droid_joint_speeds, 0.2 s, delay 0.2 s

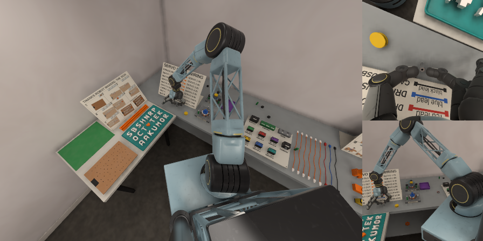R joints 17 52 28 99 -37 38 -28, 747 45 30, 0 0 -100, 49 87 0, 15, tips 0 -21 158, 30 124 157, 0 18 160, -30 125 157. Torso joints 503. Base. Camera 10 186 872, 54 -13 -83, -24 -97 0

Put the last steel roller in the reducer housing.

[0.00, 0.00, 0.00, 0.00, 0.00, 0.00, 0.00, 0.93, 0.000, 0.020, 0.000, 0.000, 0.000, 0.000, 0.000, -0.015, 0.000, 0.000, 0.000, 0.000, 0.000, 0.000, 0.000, 0.00]
